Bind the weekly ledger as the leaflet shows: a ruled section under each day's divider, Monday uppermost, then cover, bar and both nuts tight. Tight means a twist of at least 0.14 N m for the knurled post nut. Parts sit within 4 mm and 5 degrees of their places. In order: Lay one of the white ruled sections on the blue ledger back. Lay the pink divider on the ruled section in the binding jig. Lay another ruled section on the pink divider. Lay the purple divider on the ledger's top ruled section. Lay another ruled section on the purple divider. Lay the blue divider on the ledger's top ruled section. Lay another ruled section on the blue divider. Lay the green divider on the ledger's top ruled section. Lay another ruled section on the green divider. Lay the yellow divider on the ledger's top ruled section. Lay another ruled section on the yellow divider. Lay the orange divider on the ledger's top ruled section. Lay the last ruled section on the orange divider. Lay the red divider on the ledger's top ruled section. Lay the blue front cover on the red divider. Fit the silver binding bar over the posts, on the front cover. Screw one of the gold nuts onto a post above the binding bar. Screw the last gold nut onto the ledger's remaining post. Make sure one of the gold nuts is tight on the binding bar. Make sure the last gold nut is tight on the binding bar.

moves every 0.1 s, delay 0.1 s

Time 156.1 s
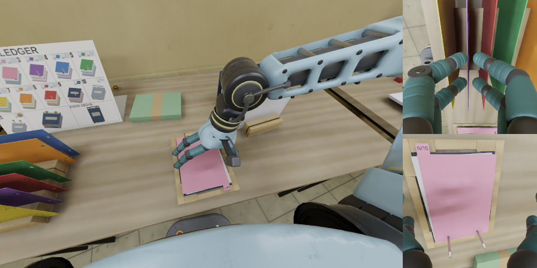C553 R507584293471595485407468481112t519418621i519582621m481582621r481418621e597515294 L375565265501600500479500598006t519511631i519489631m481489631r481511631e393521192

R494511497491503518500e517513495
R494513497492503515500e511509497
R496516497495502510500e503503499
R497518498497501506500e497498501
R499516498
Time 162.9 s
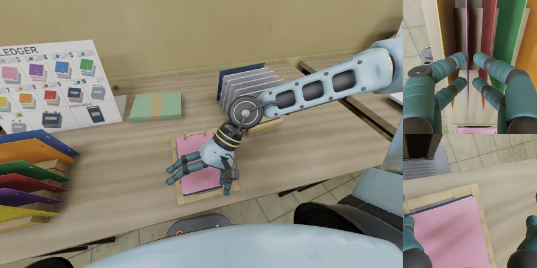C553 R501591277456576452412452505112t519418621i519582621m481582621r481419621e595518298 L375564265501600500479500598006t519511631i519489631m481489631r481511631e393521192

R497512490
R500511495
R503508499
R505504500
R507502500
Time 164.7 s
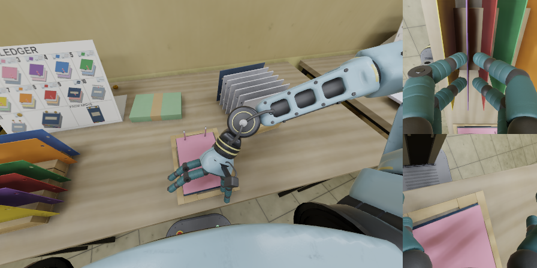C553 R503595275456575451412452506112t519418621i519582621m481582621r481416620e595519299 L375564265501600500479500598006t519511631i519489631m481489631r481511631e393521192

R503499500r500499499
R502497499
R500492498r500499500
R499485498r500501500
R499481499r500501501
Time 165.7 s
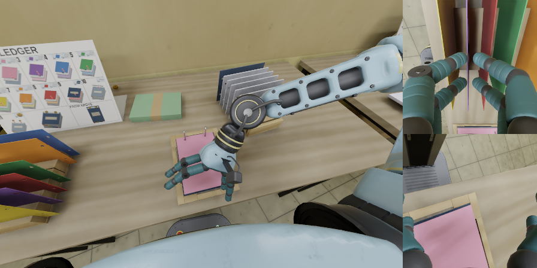C553 R502587275455575451413452506112t519418621i519582621m481582621r481418621e597516296 L375564265501600500479500598006t519511631i519489631m481489631r481511631e392521192

hold
R503495501501498500500t500506504i500493505m500494504r500507505
R506490505503495500500t500512508i500487509m500488508r500512509
R510482511506490500500t500513508i500488508r500511508
R513475516509486500500t500512506i500487506m500487507r500513506e507497493
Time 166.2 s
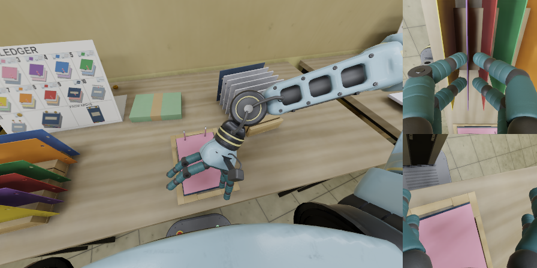C553 R504585276458576451412452501112t519428628i519572628m481573627r481427628e598516295 L375564265501600500479500598006t519511631i519489631m481489631r481511631e393521192

R516469520512483499500t500512503i500487503m500487504r500515503
R518465522513481499500t500511502i500488502m500488503r500513502
R519463523513480499500t500513501i500486501m500487501r500513501
R519463523513479499500t500512500i500488500m500488500r500512500
R519467523513479499500t500511500i500488500m500489500r500511500e501494494
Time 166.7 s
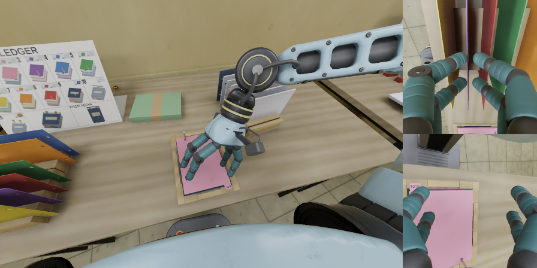C553 R510572285470584455415455472089t519448632i519553631m481555632r481447631e600513291 L375565265501600500479500598006t519511631i519489631m481489631r481511631e393521192

R520471523513479499500t500510500i500489500m500490500r500511500
R522477524514479499500t500511500i500488500m500489500r500511500
R523482524514479499500t500511500i500488500m500489500r500511500
R524486524514480499500t500511500i500488500m500489500r500511500
R524489524513480499500t500512500i500488500m500489500r500511500
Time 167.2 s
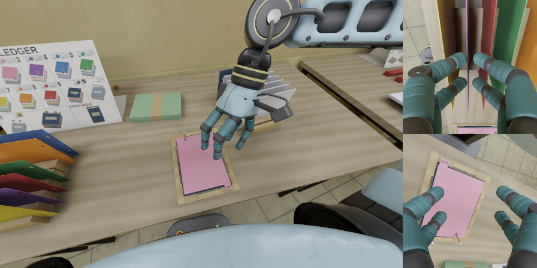C553 R519563295482592465428463442055t519465632i519536631m481539632r481463631e601512289 L375564265501600500479500598006t519511631i519489631m481489631r481511631e393521192

R524490525514480498500t500512500i500488500m500489500r500512500e504502498
R524491525514479498500t500506500i500493500m500488500r500511500
R523491525514479498500t500505500i500494500m500494500r500506500
R523490525514479499500m500494500r500504500
R523490525514479499500t500505499i500495499m500495499r500505499
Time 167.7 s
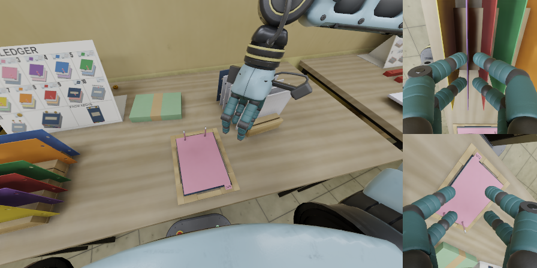C553 R528559305491597478447477418032t519476632i519525631m481526632r481475632e603513287 L375565265501600500479500598006t519511631i519489631m481489631r481511631e392521192

R523490524514479499500t500501500i500498500m500497500r500502500
R524491524514480499500t500499500
R524491524514480499500r500499500
R524491524514480499500e511509495
R524490523514479498500
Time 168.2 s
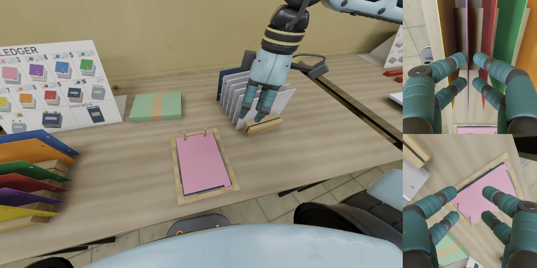C553 R537555315496600495472493404029t519477631i519523631m481523632r481477631e607515285 L375564265501600500479500598006t519511631i519489631m481489631r481511631e392521192

R525491523514479498500
R526493524514479499500
R529496528514480499500
R533499532515480499500
R537503535515480499500
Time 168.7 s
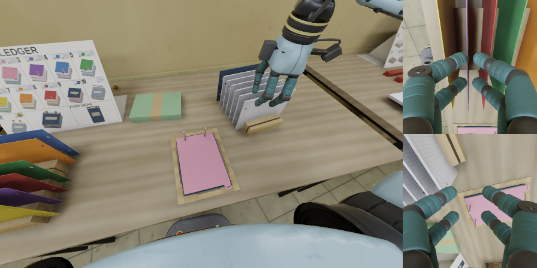C553 R547553326496599512500512401030t519477631i519523631m481523632r481477631e613520281 L375565265501600500479500598006t519511631i519489631m481489631r481511631e392521192

R540506536515480499500
R540508536514480499500
R538509534513481498500
R531508528511485498500
R523506520508489499500
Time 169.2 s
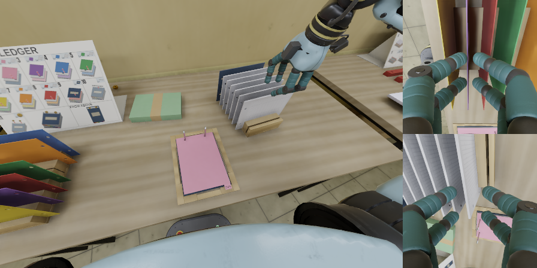C553 R561555340491596527525528407030t519477631i519523631m481523632r481477631e619529276 L375564265501600500479500598006t519511631i519489631m481489631r481511631e392521192

R514503511506493499500
hold
hold
hold
R500500500500500500500
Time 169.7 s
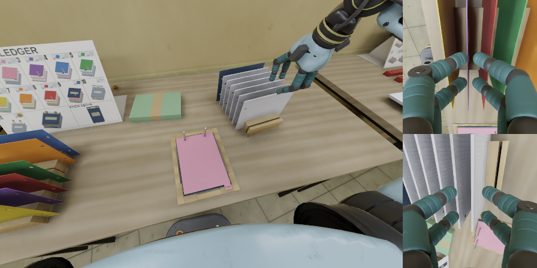C553 R565556343490594531531533411030t519477631i519523631m481523632r481477631e621531275 L375565265501600500479500598006t519511631i519489631m481489631r481511631e392521192

hold
hold
hold
Rt500496500i500492501m500492500r500496500
Ri500489498m500488498
Ri500488497m500488497
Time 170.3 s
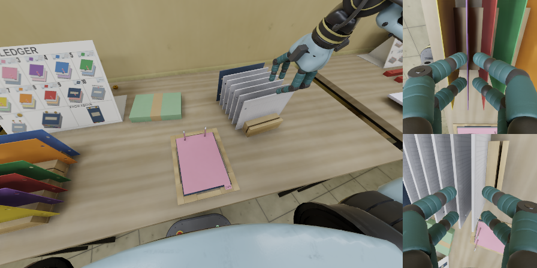C553 R565556343490595531531532411028t519475631i519519632m481520632r481475631e621531275 L375565265501600500479500598006t519511631i519489631m481489631r481511631e392521192

Ri500487496m500488497
Ri500489497m500489497
Ri500491498m500491498
Rm500494498
hold
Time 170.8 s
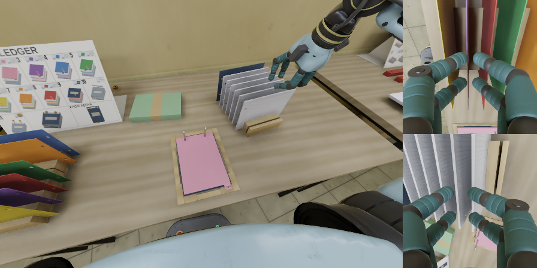C553 R565556343490595531531532411014t519473631i519503627m481503628r481473631e621531275 L375565265501600500479500598006t519511631i519489631m481489631r481511631e392521192

Ri500499499
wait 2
R501504498
R501509498
R501517498
R501523499e504513499
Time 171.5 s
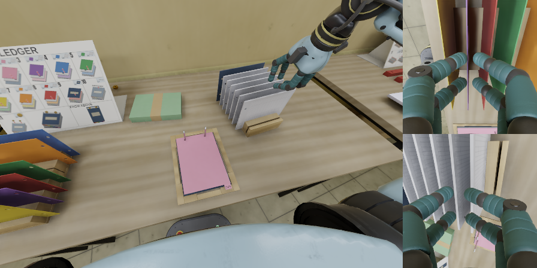C553 R565559343490595531531533411012t519473631i519501626m481502627r481473631e621532275 L375565265501600500479500598006t519511631i519489631m481489631r481511631e392521192

R500523499
R500520499
R500512499
hold
hold
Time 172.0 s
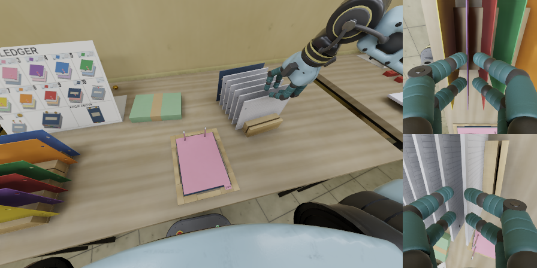C553 R565566343490595531531532411012t519473631i519501626m481501627r481473631e622536274 L375565265501600500479500598006t519511631i519489631m481489631r481511631e392521192

hold
hold
R501503499
R501507499
R501514499
R501519499
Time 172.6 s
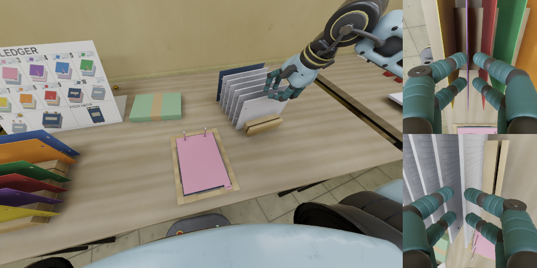C553 R565568343490595531531532411012t519473631i519501626m481501627r481473631e623537274 L375565265501600500479500598006t519511631i519489631m481489631r481511631e392521192

R500519499
R500516499
R500510499
hold
hold
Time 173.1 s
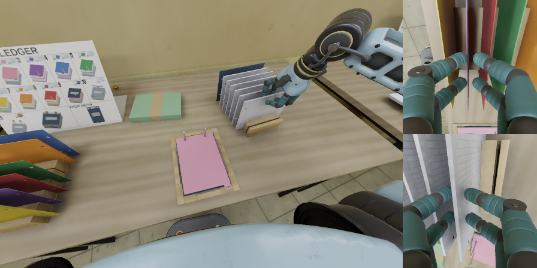C553 R565574343490595531531532411012t519473631i519501626m481501627r481473631e623539273 L375565265501600500479500598006t519511631i519489631m481489631r481511631e392521192

hold
hold
Rt500514500i500496496m500495496r500507501
Rr500509500
Rt500515499i500496497r500509500
Rt500516497m500497497r500510499
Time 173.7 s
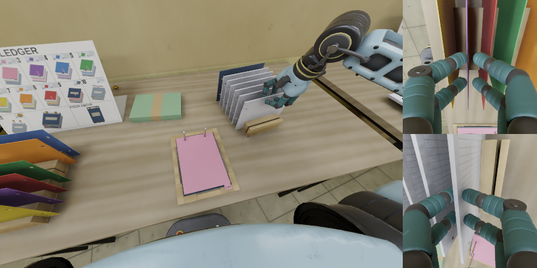C553 R565574343490595531531533411000t519483632i519499624m481499625r481480632e623539273 L375565265501600500479500598006t519511631i519489631m481489631r481511631e392521192

Rt500517496i500495498m500495496r500510499
Ri500493497m500492494r500510498
Ri500490495m500489493r500511497
Ri500489493m500488492r500511497
Ri500488492
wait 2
R501498498
R500494499
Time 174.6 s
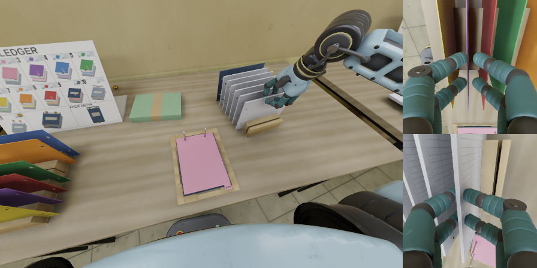C553 R565574343490594532531533411000t519486633i519499624m481499624r481485632e623539273 L375565265501600500479500598006t519511631i519489631m481489631r481511631e392521191

R500484499
R500473500
R500463500
R499458500
R498459498498502501500
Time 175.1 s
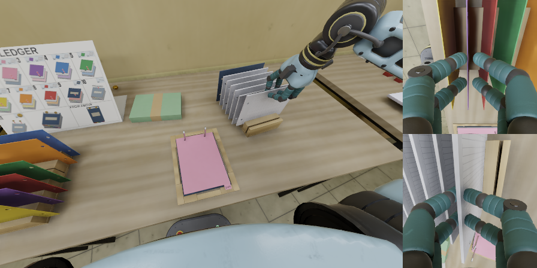C553 R565564344490594531531533411000t519486633i519500625m481499624r481485633e622535275 L375565265501600500479500598006t519511631i519489631m481489631r481511631e392521192

R496464495496504502500
R492474492493507504500
R488484489490509505500i500495497m500497499
R484493486487511507500i500493496m500496499e492492509
R482498485486512508500i500489494m500494498
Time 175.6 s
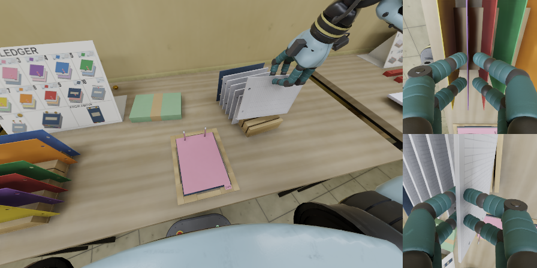C553 R561554341488597523521525406000t519488633i519501625m481499624r481485633e619528278 L375565265501600500479500598006t519511631i519489631m481489631r481511631e392521192

R481500484485512508500i500489493m500492496
R482500485485512508500m500490495
R482501484485513509500i500488492m500490494
R482501484485513509500
R482502484485513509500
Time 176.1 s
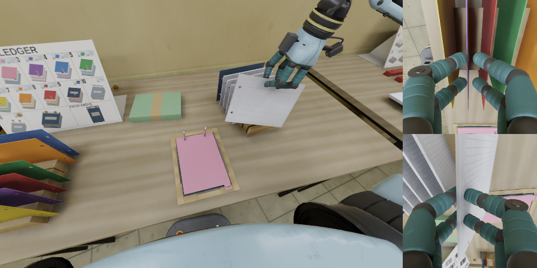C553 R553554335479598506502507400000t519487633i519500624m481498624r481484633e617526280 L375564265501600500479500598006t519511631i519489631m481489631r481511631e392521192

R482502485485513509500
R483504486485513509500
R483505486485513509500
R485507487484513509500
R485509488484512509500
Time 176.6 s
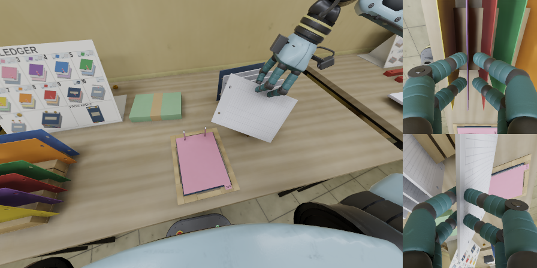C553 R546556329467594491485485402000t519487633i519500624m481498624r481484633e616526281 L375564265501600500479500598006t519511631i519489631m481489631r481511631e392521192

R486509488485512509500
R486510488485513508500
R486510488485513508500
R485510487485513509500
R485509487485513509500
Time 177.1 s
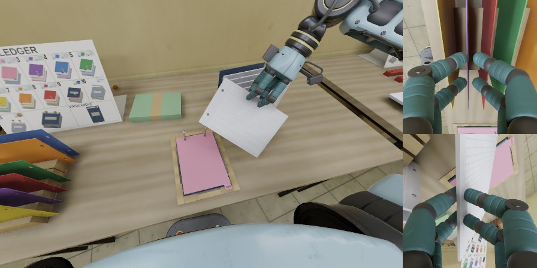C553 R540560325454586479471463411000t519487633i519500624m481498624r481484633e617529281 L375564265501600500479500598006t519511631i519489631m481489631r481511631e392521192

R485509487485513509500
R485509488485513509500
R485510488485513509500
R485510488485513509500
R485511488485513509500
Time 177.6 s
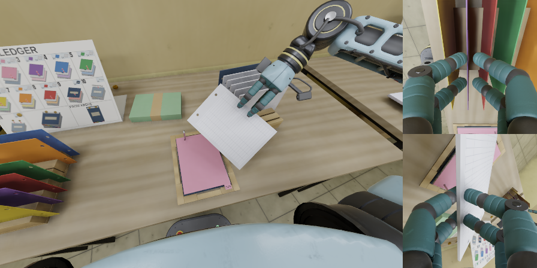C553 R533564320440575472462443427000t519487633i519500624m481498624r481484633e619533280 L375564265501600500479500598006t519511631i519489631m481489631r481511631e392521192

R485510488485513509500
R486510488485513509500
R486510488485513509500e505507493
R486511488485513509500
R485511488485513509500
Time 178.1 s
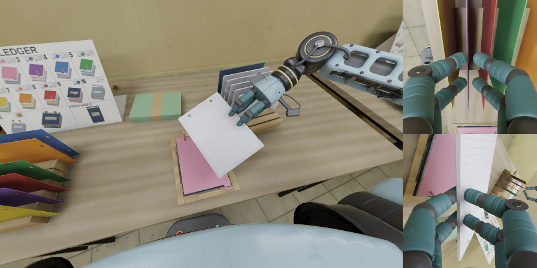C553 R527569316427561470459425448000t519487633i519500624m481498624r481484633e621537277 L375564265501600500479500598006t519511631i519489631m481489631r481511631e392521192

R486511488485512509500
R486512488485512508500
R488514489486512508500
R489518489487511507500
R491522489489510507500e503509494
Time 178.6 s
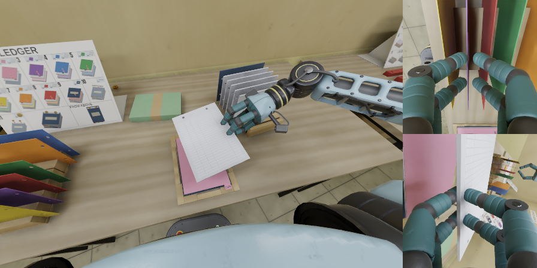C553 R521574311416546472461412471000t519487633i519500624m481498624r481484633e623542275 L375564265501600500479500598006t519511631i519489631m481489631r481511631e392521192

R491524491490509506500
R492524491491509506500
R494520493492507504500
R496515494494505503500
R498509497
